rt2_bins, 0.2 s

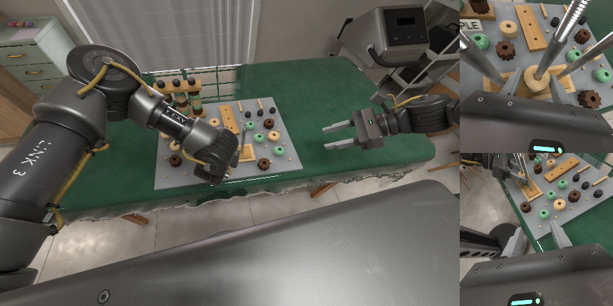R 358 -391 174, 33 69 -65, 90 -43 1, 54. L 465 -93 70, 68 -35 -65, -46 -89 0, 54. Camera 118 -17 593, 52 -13 -84, -24 -97 0

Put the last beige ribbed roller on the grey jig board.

0 128 128 128 128 128 128 129 128 128 128 128 128 128 130
